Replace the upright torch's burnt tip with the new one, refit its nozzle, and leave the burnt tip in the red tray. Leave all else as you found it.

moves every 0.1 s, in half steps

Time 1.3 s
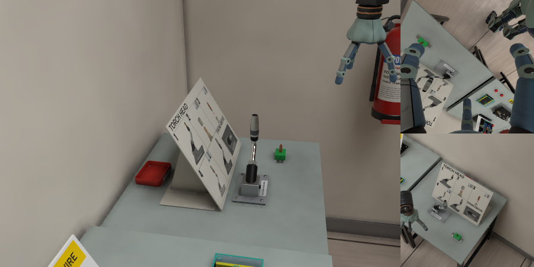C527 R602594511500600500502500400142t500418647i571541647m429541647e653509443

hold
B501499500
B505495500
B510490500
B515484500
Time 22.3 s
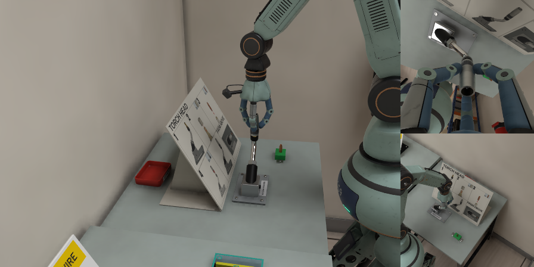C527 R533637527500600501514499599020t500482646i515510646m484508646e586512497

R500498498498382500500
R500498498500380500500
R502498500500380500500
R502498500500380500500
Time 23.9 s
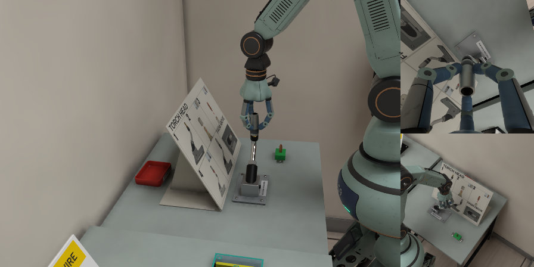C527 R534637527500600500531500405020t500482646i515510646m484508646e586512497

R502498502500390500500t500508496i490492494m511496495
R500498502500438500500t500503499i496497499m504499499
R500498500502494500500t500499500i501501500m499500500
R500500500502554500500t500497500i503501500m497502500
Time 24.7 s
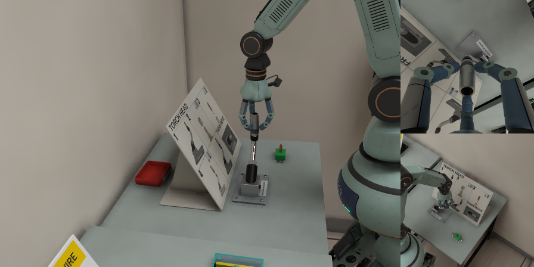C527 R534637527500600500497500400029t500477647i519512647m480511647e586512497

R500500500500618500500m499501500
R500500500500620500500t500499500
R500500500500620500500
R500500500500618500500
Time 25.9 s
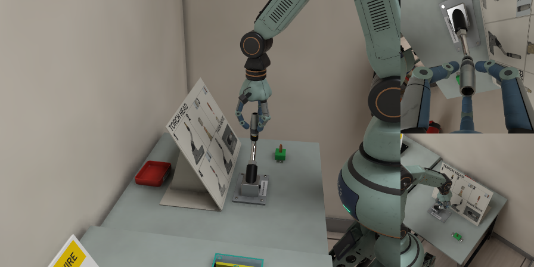C527 R534637527500600500458500591032t500476647i520512647m480511647e586512497

R500500500500620500500
R500500500500620500500
R500500500500618500500
R502500500500618500500
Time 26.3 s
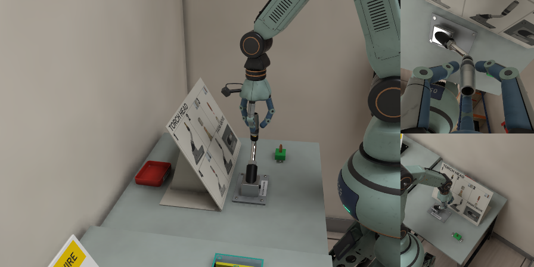C527 R534637527500600500546500589032t500476647i520512647m480511647e586512497

R502500500500620500500
R500500500500620500500
R500502500500618500500
R500502500502618500500
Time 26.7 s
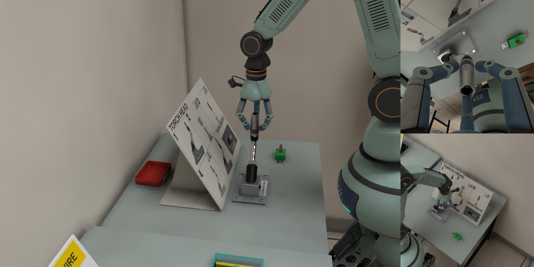C527 R534637527500600499598500520032t500476647i520512647m480511647e586512497

R500500500502610500500
R498500500500570500500
hold
R500500500
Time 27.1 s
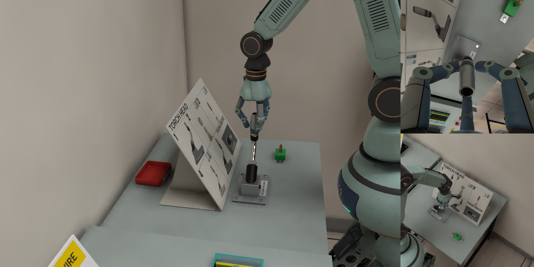C527 R534637527500600500594500467032t500476647i520512647m480511647e586512497

hold
hold
hold
R500500500500498500500t500505500i495497500m505498500
R500498500500494500500
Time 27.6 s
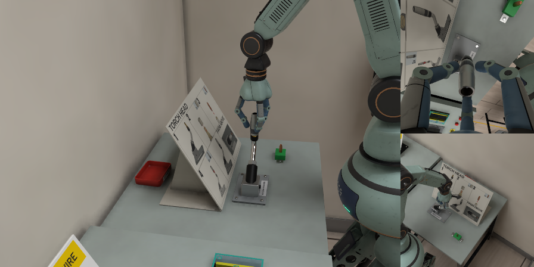C527 R534637527500600500595500468030t500477647i520512647m480511647e586512497

R500498500500492500500t500505500i495497500m505498500
R500500500500486500500t500501500i495497500m505497500
R500500500500448500500t500501499i498499499m501499499
R500500500500406500500t500506497i493495496m507496496
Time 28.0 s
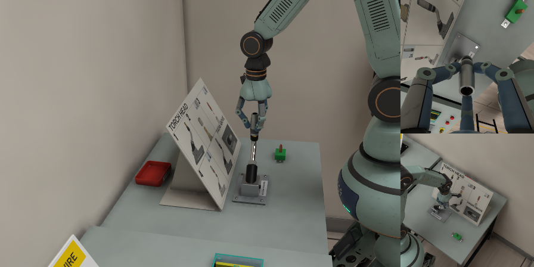C527 R534637527500600500599500487023t500479647i516510648m483509647e586512497

R498500500500388500500t500511495i488492492m513494493
R498500500500384500500t500513495i485489491m516493492
R500498500500382500500t500512495
R500498500500382500500
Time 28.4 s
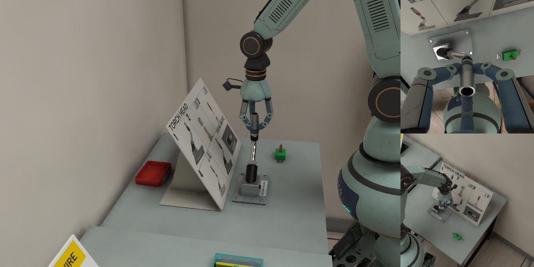C527 R534637527500600500574500567020t500482646i515510647m485509646e586512497

R500498500500382500500
R500498500498382500500
R500498500498384500500
R500498498500384500500
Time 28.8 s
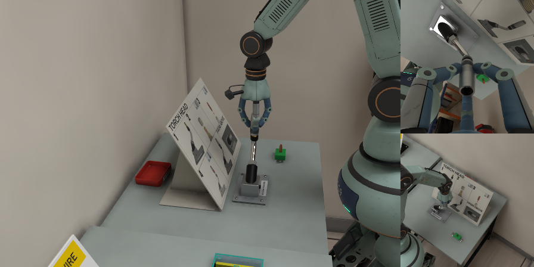C527 R534637527500600500495500600020t500482646i515510647m485509646e586512497

R500498498500382500500
R500498500500382500500
R500498500500382500500
R500498500500382500500
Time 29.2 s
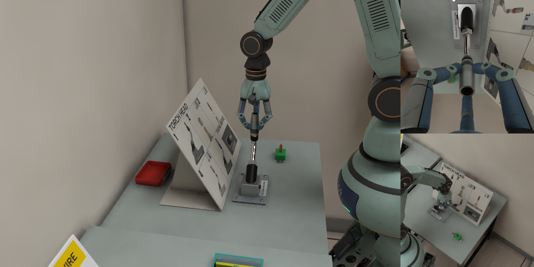C527 R533637527500600500419500559020t500482646i515510647m485509646e586512497

R500498500500384500500
R502498500500384500500
R502498498500382500500
R500498498500382500500
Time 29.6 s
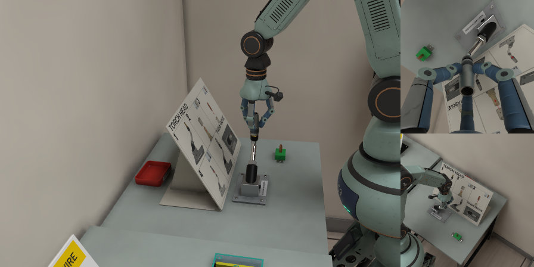C527 R534637527500600500403500475020t500482646i515509647m485509646e587512497

R500498500500384500500
R500500500500384498500
R500500500500382498500
R500496500500390500500
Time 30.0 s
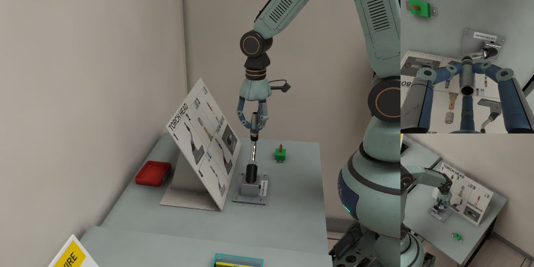C527 R534637527500600500458500409020t500482646i515509647m485509646e586512497

R500482500500432502500
R500466502500478500500
R500440500
R498420498500500500500
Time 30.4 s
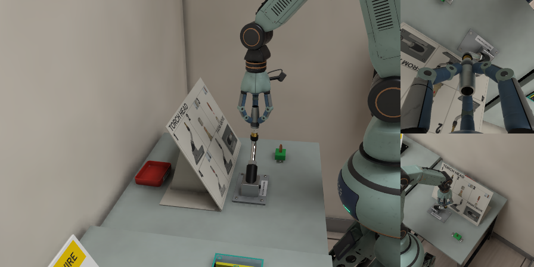C527 R533629527500600500487500401020t500482646i516509647m485509646e591510495

R500430498
R502454500
R502478502
hold
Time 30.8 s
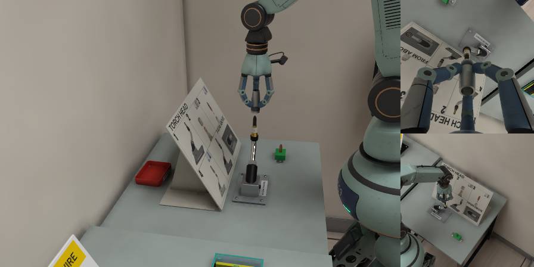C527 R534618527500600500487500401020t500482646i516509647m485509646e598508492

hold
hold
R497502484500516500500
R492504462500536500500t500510496i486490492m513493493
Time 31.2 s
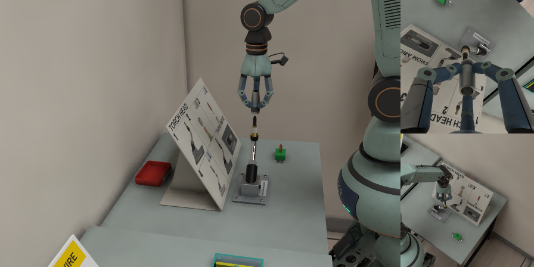C527 R533618524500600500478500402020t500482646i516509647m485509646e598508491

R483510427500558500500t500509496i487490492
R475516397500574500500i487491493
R472524381500580500500m512493494
R470534374500582500500m511494494
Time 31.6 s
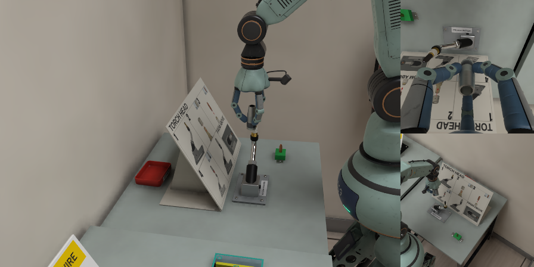C527 R528623502500600501430501428020t500481646i516508647m486509646e597508490

R470548376498580500500
R472560383498580502500
R475574391498582502500
R477586401496582502500
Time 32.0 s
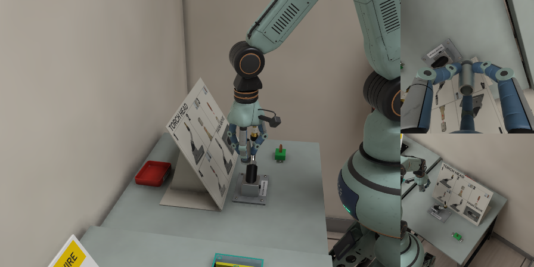C527 R521637477501600501402501481020t500481646i516508647m486509646e584512486

R480600417496580502500
R485614431498582502500
R490626453498582502500
R493628474498582502500i486493493m510493495
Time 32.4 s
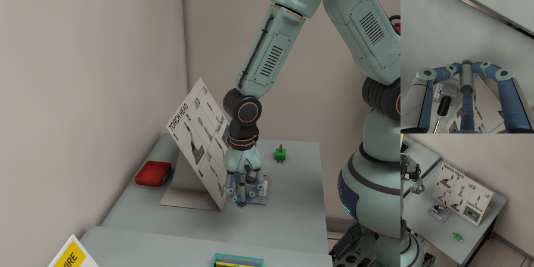C527 R518662464501600501409500541020t500481646i516508647m486509646e564523478

R499610488498582502500
R500582496498578502500
R502550500500564502500
R502528500500548502500
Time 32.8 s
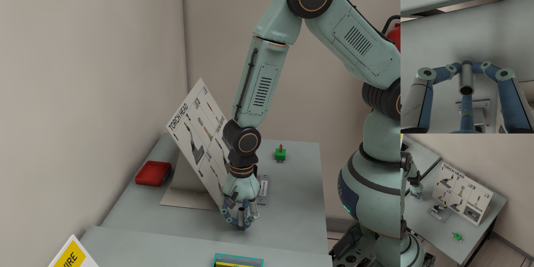C527 R518678463500600500442500581020t500481646i516509647m485509646e551535474

R500512500500524500500
R500504502500508500500
hold
hold
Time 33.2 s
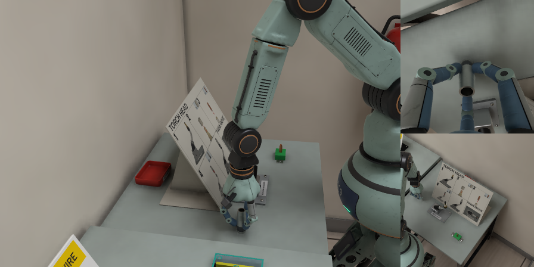C527 R518678463500600500448500586021t500481646i516508647m485509646e550536474

Rt500507497i490495495m508494496
Rt500502499i496498499m503498499
Rt500499500i501501500m499501500
Rt500497500i503502500m497502500
Rt500495500i504503500m496503500
Rt500488500i511507500m489506500
Rt500491500i509505500m491505500
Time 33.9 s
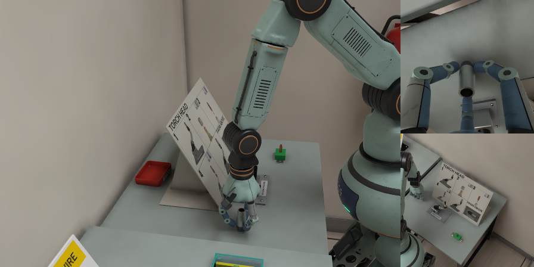C527 R518679463500600500448500585032t500475646i521512647m480512646e550536474

Rt500495500i506504500
hold
Rm499500500
R500498500500502500500
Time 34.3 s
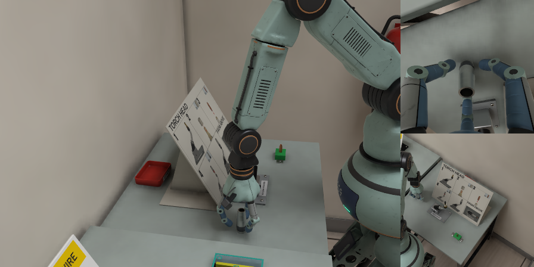C527 R518679463500600500448500585045t500470646i526515647m474515646e550536474

R500484498500514500500
R502464498500530500500
R500434500500550500500
R498406504500564500500
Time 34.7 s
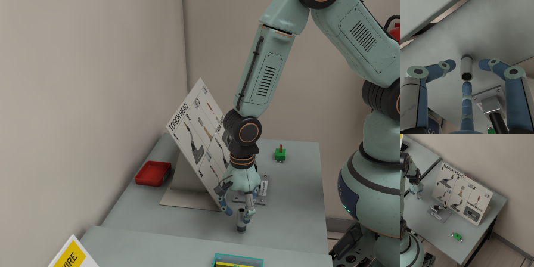C527 R518668463500600500474500597045t500470646i526515647m474515646e555530475

R502382510500570500500
R509372520500572500500t500505500i495497500m504498500
R512376537500572498500
R515386555500570498500t500505500m504498500
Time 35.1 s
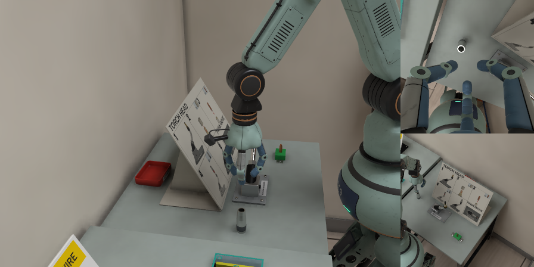C527 R520641469499600500528500596037t500474646i523513647m477514646e576516482

R516398577500570498500t500504500i496498500m504498500
R520410595500572498500t500502499i496498498m503498499
R523430607500570498500t500506498i492495497m507496497
R525448615502570498500t500501499i498498499m502499499
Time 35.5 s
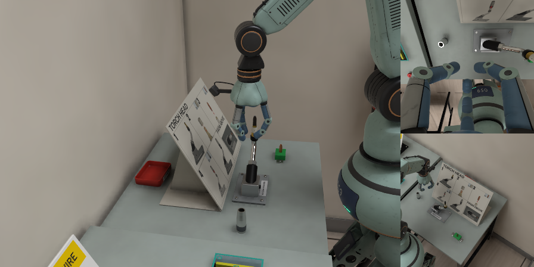C527 R525623490499600499573501569026t500479645i517510645m482511645e594509488

R524466623502572498500t500504499i495497498m505497498
R526482627502572498500t500497502i503502502m497502502
R528502625502572498500t500501500i498499500m501499500
R527520615502570498500t500498501i504502502m497501502
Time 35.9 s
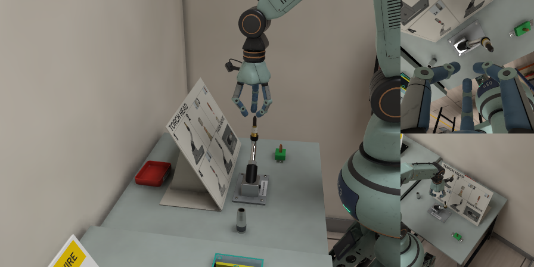C527 R531621517499600498598501521025t500478646i517510646m482511645e598508490

R520542587504570498500
R511558555504570498500i503502501
R505554524502556498500
R502542508502540500500
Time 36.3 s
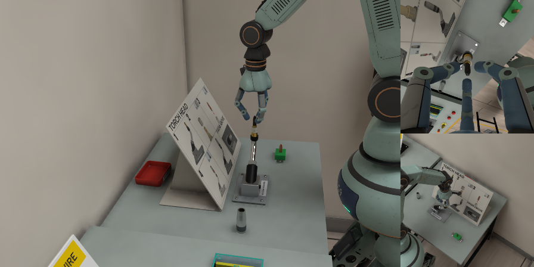C527 R533631527500600499597500475029t500478646i519511646m480511646e591510495

R500524502502522500500
hold
hold
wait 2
R500500498t500504500i496498500m504498500
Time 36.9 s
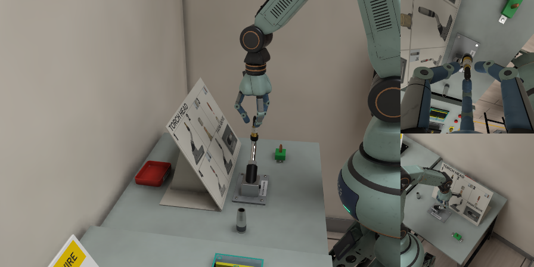C527 R533633527500600500595500469029t500478646i519511646m480511647e589511496

hold
Rt500504500i496498500m504498500
Rt500504500i496497500m505498500
Rt500504500i496497500m504498500
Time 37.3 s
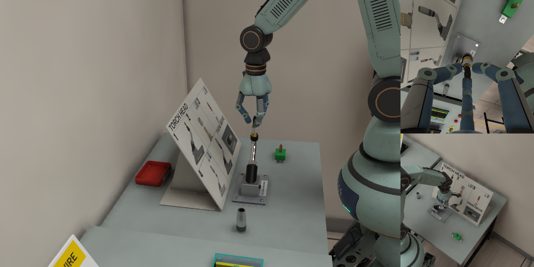C527 R533633527500600500595500469018t500483646i515509647m485508647e589511496

Rt500504500i496497500m504498500
Rt500504500i495498500m505497500
Rt500504500i495498500
Rt500504501i495497500m505497500
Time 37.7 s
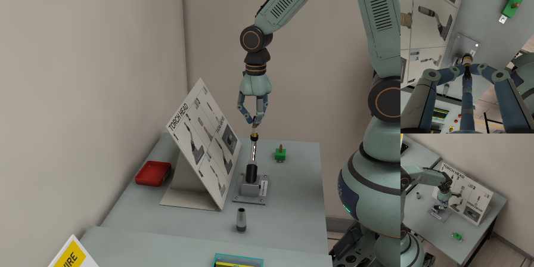C527 R533633527500600500595500469009t500487646i511506647m489506647e589511496

Rt500504500i500500499m501499499
R500500500t500503498i494496496m506497496
Rt500510494i485491490m515492490
Rt500514491i479488486m521488486
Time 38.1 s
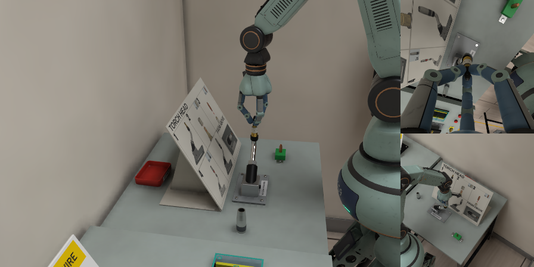C527 R533633527500600500595500469006t500489646i510506646m491505646e589511496

Rt500511494i483490490m516491490
R500498500500494500500t500511494
R500498500500470500500
R500498500500446500500
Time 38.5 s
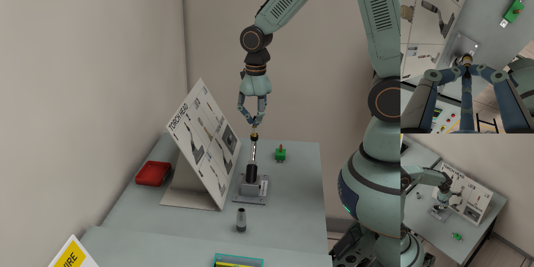C527 R533633527500600500599500484006t500489646i509506647m490504646e589511496

R500498500500434500500
R500498500500430500500
R500498500500430500500i486489490m518495490
R500500498500436500500
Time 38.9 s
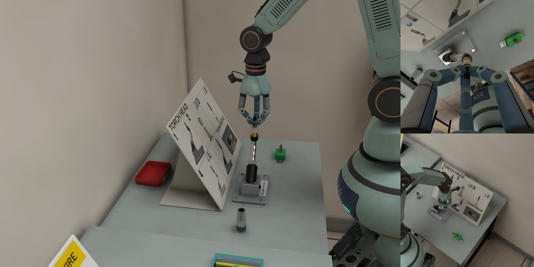C527 R533633527500600500594500535006t500489646i507508646m489502646e589511496

R500500498500460500500t500513493i486486489m521496488
Rt500511494i489485490m519498490
Ri489484490
Rt500512493i488483489m520499490
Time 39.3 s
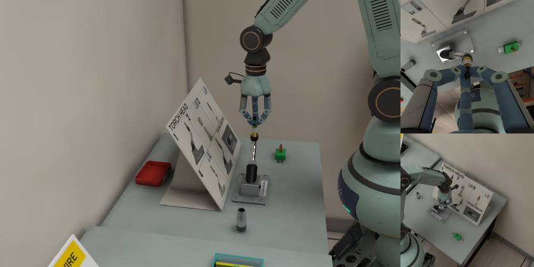C527 R533633527500600500589499545005t500489646i507508646m490502646e589511496

R500498500500492500500t500513493i487482488m522498489
R500498500500452500500i488482488m521499489
R500498500500410500500t500511494i490482490m520501491
R500498500498392500500t499508496i494483493m516504494
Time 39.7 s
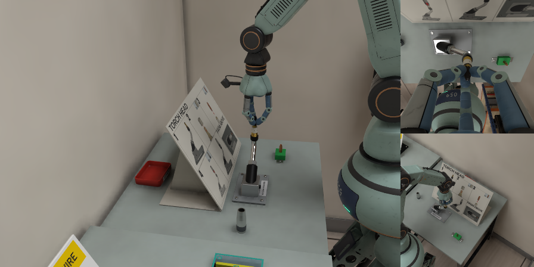C527 R534633527500600500561499580005t500490646i507508646m490502646e589511496

R500498500498388500500t499506497i496486495m512504496
R500500500500386502500i494486494m513502495
R498500500500388502500t499507496i491488492m512499494
R498500500500388500500t499508496i489488492m511497494
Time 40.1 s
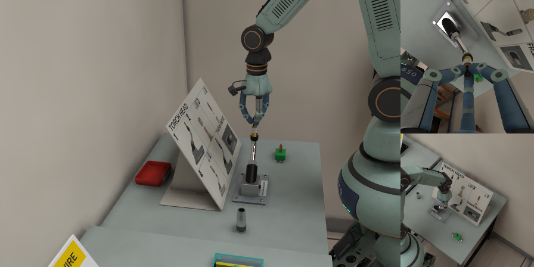C527 R534633527500600500480500598006t500489646i511505647m494507646e589511496

R498500500500386498500i489489492m510496494
R498500498500388500500m509496495
R498500498500388500500
R498500498500388500500i489491493m508496495
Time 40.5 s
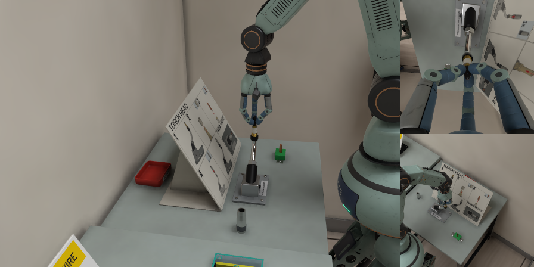C527 R534633527500600500413500550006t500489646i511504647m493507646e589511496

R500500496500386500500
R500500498500388500500
R500500498500388498500
R502500498500388498500m508495496
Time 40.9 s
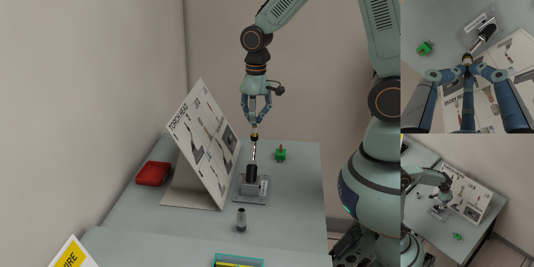C527 R533633527500600500406500467006t500489646i511505647m493507646e589511496

R502498498500386500500
R504498498500388500500
R504500498500388500500
R504500500500388498500i488491493m508494495
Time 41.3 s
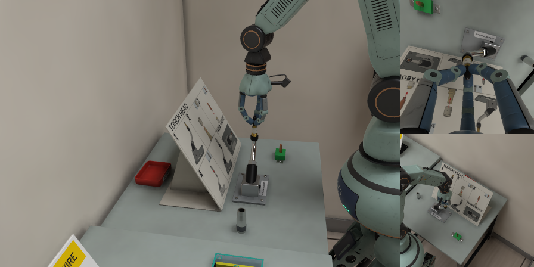C527 R533633527499600500462500408006t500489646i511505647m492507646e589511496

R504500500500388498500
R502500500500386500500
R502500500500386500500
R502500500500388500500
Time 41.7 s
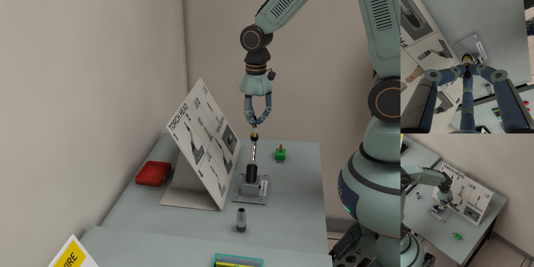C527 R533633527500600500545500411006t500489646i510505647m492506646e589511496

R502500502500396500500t500506497i492493495m507495496
R502500502500440500500t500502499i497498499m502499499
R500500502500494500500t500499500i501501500m499501500
R500500502500554500500t500497500i503501500m498502500
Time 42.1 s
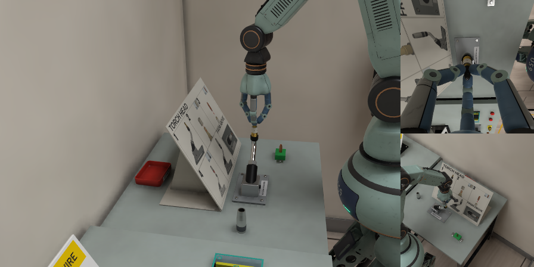C527 R533633527500600500568500426009t500488646i511507647m490507647e589511496

R502500500500598500500t500495500i505502500m496503500
R502500500500616500500
R500500500500620500500t500499500
R500500500500618500500t500499500m497500500
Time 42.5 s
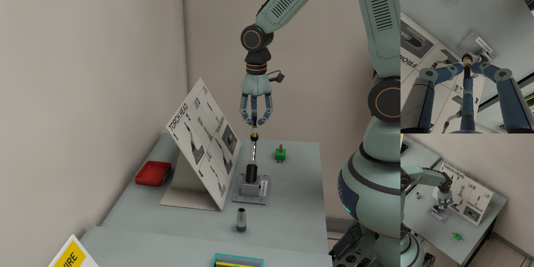C527 R534633527500600500488500401017t500484646i515508647m487509647e589511496

R500500500500618500500i501501499
R500500500500618498500i500500499
R500500500500618498500
R500500500500620500500
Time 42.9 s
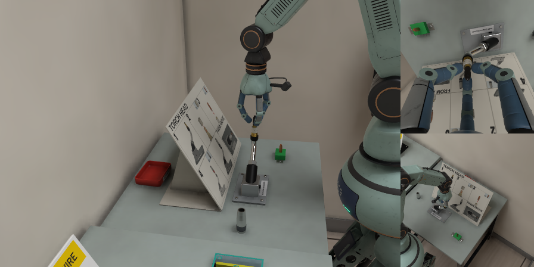C527 R534633527500600500415500448018t500483646i515508646m485509647e589511496

R500500500500620500500
R500500500500618500500
R500500500500618500500
R500500500500620500500
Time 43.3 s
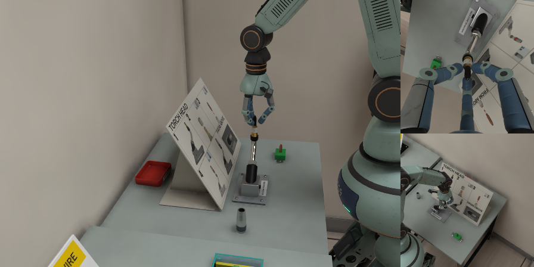C527 R534633527500600500406500534019t500483646i515508646m485509647e589511496

R498500500500620500500
R498500500500618500500
R500500500500618500500
R502500500500620500500
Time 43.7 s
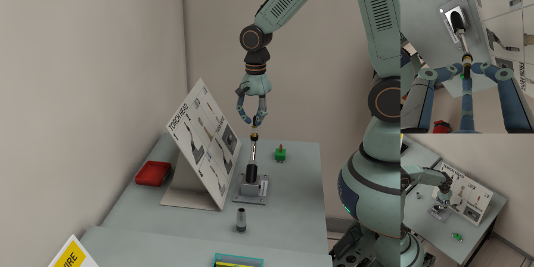C527 R534633527501600500468500595019t500483646i515508646m485509647e589511496

R500500500500618500500
R500500500502618500500
R500500500502620500500
R500500500500620502500
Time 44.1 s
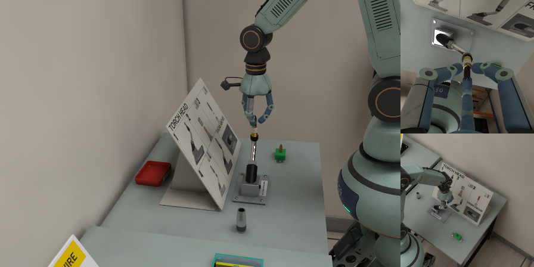C527 R533633527500600500554500584019t500483646i515508646m485509647e589511496

R500500500500620502500
R500500500500620500500
R500500500500620500500
R500500500500618500500
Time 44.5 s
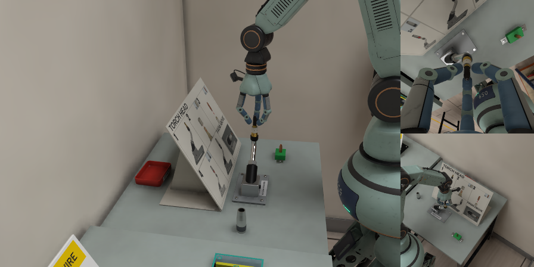C527 R533633527500600500600500509019t500483646i515508646m485509647e589511496

R500500500500610500500
R500500500500568500500
R500500498500526500500
hold
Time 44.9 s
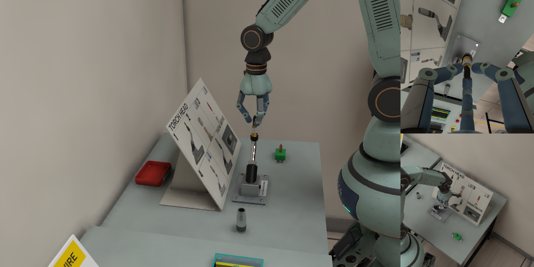C527 R534633527500600500594500467019t500483646i515508646m485509647e589511496

R500500500
Rt500504500i496498500m505497500
R500502500500496500500
R500502500500494500500t500504500i496498500
R500500500500492500500t500504500i496498500m505497499
